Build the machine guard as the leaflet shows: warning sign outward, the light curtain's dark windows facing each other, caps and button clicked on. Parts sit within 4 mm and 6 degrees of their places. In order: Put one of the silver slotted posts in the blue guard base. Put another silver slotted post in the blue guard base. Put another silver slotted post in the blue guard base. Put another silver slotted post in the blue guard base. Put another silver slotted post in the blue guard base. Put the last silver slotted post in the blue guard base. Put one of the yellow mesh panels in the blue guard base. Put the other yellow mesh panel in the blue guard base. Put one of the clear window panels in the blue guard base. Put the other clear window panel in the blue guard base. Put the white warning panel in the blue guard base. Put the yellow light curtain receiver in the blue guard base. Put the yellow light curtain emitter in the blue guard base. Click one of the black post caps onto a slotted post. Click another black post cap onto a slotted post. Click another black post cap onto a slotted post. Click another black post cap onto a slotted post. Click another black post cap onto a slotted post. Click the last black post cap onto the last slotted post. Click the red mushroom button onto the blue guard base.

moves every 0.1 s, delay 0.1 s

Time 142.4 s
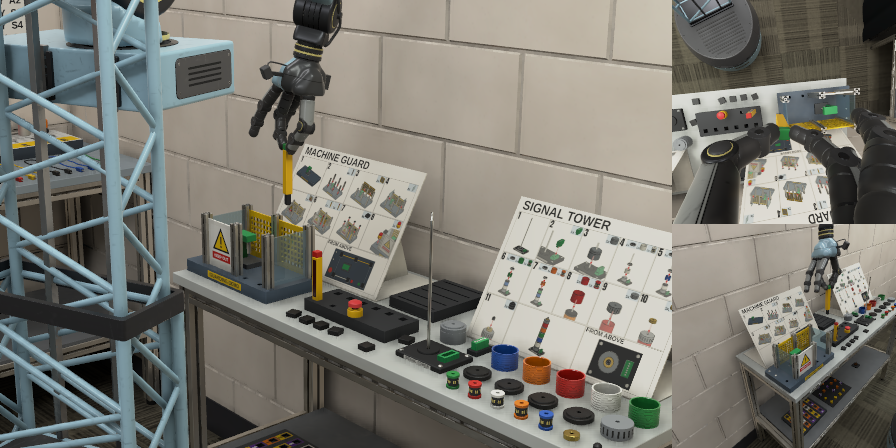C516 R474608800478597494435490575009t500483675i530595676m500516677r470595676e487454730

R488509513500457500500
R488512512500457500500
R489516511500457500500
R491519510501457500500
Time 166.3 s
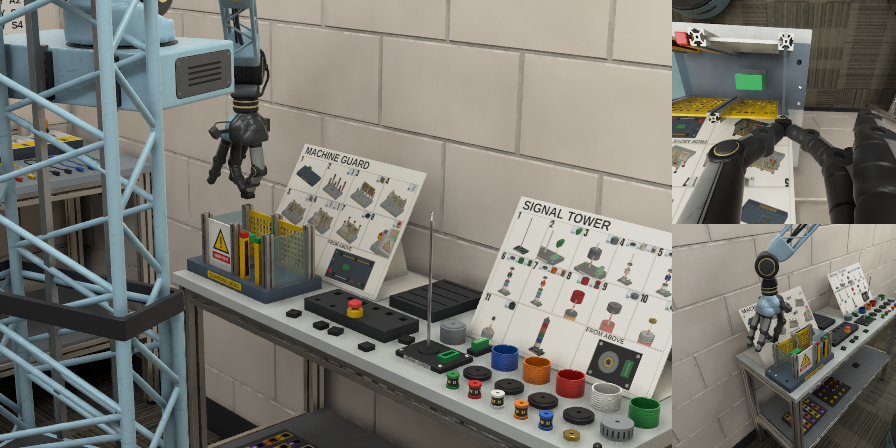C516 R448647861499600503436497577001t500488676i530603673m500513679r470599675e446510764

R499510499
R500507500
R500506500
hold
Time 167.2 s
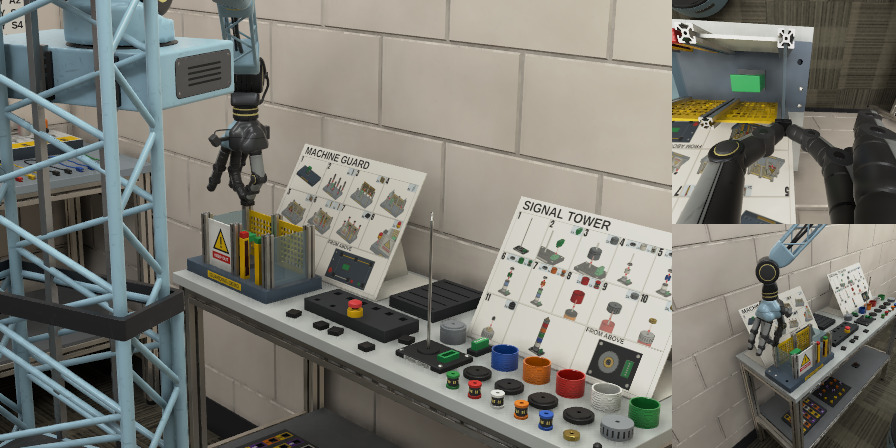C516 R448650861499600503436497577002t500488676i530603673m500513679r470599675e446515765

R500487500
R500479500
R502475502
R503477502
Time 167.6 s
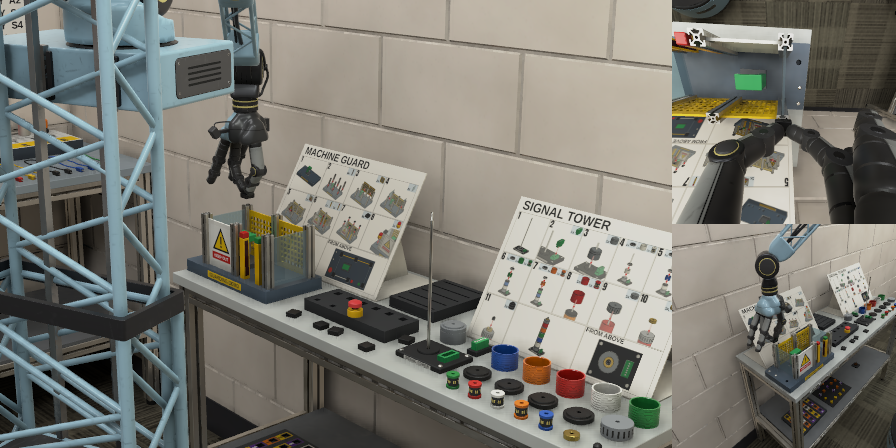C516 R448644861499600503436497577001t500488676i530603674m500513679r470599675e446510764

R504481503
R504487501
R503493501
hold
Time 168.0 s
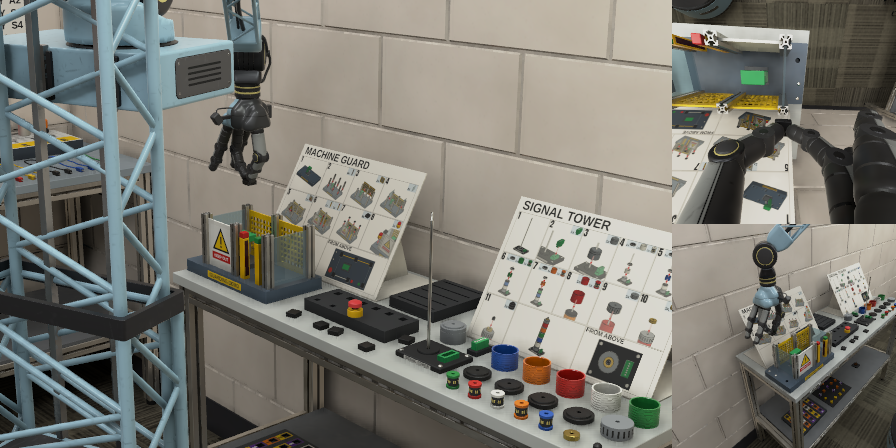C516 R449637862499600503436497577001t500488676i530603674m500513679r470599675e447503764

R500500500
hold
R500501499
R499506499
R497512498
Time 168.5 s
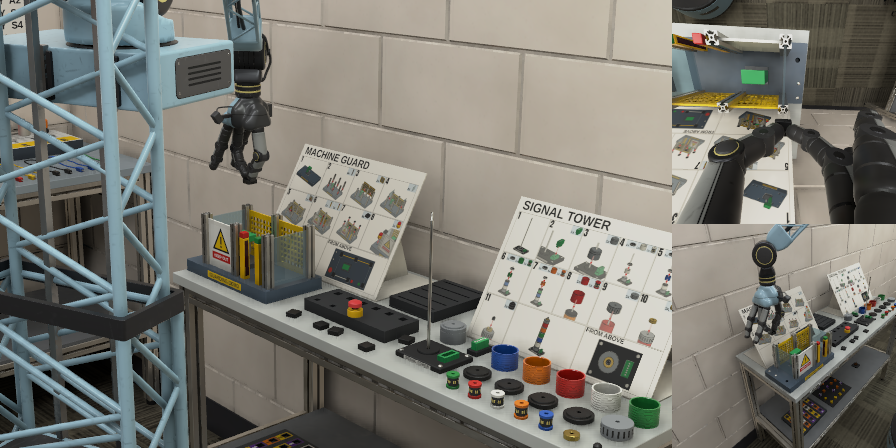C516 R449638861499600503436497577001t500488676i530603674m500513679r470599675e447504764

R496517497500499500500
R497520497
R498520498
R499516500
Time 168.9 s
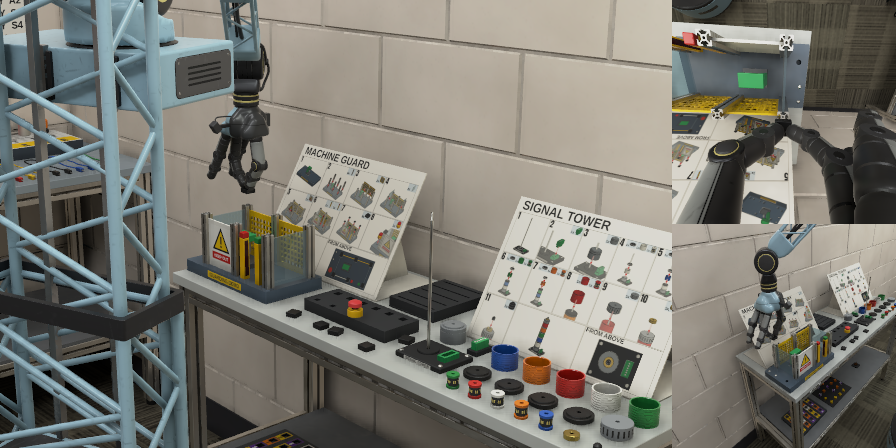C516 R448644861499600503435497576001t500488676i530603674m500513679r470599675e447508764

R499512500
R500510499
R500507500
R500506500
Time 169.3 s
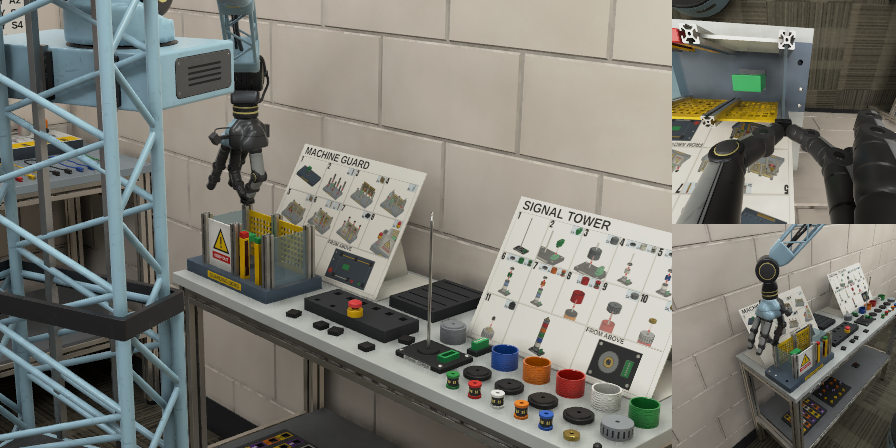C516 R448650861499600503435497576001t500488676i530603674m500513679r470599675e446514765

R500504500
hold
hold
R500500499
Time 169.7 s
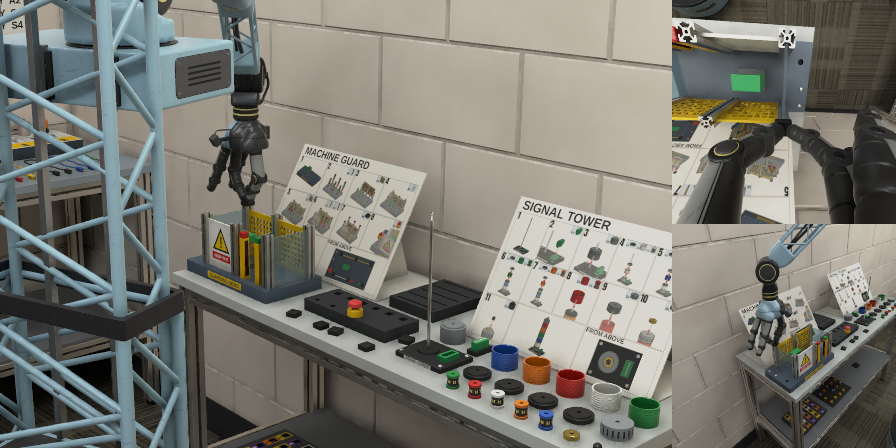C516 R448650861499600503435497576002t500488676i530603674m500513679r470599675e446515765

R500495499
R500487500
R500479500
R502475501
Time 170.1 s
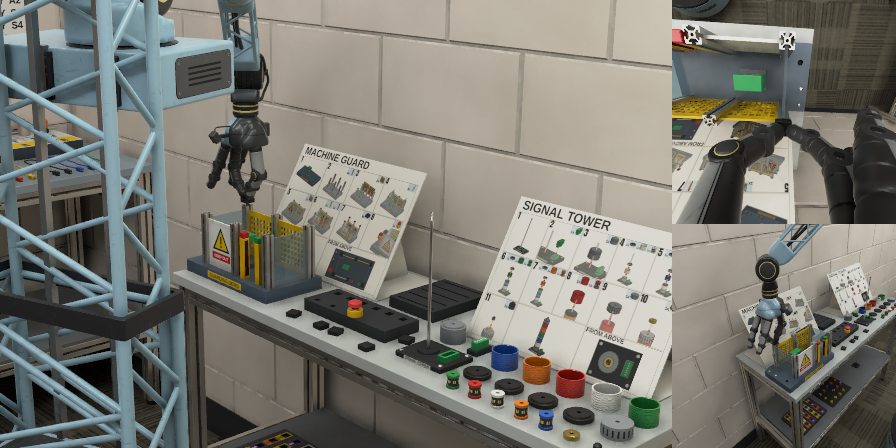C516 R448647861499600503435497576001t500488676i530603674m500513679r470599675e446512765

R503477502
R504482503
R503487502
R502493501
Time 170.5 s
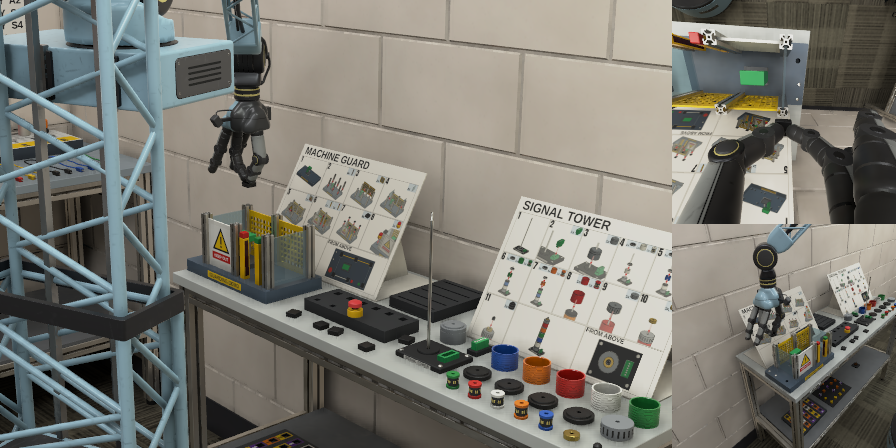C516 R449639861499600503435497576001t500488676i530603674m500513679r470599675e447505764

hold
hold
hold
R499505499
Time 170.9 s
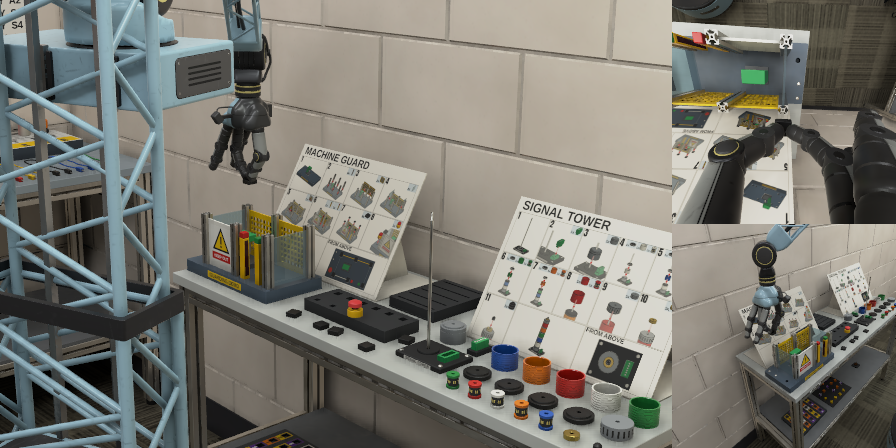C516 R449638862499600503435497576001t500488676i530603674m500513679r470599675e447504764

R497511497500501500500
R496518497
R496520498
R498520498
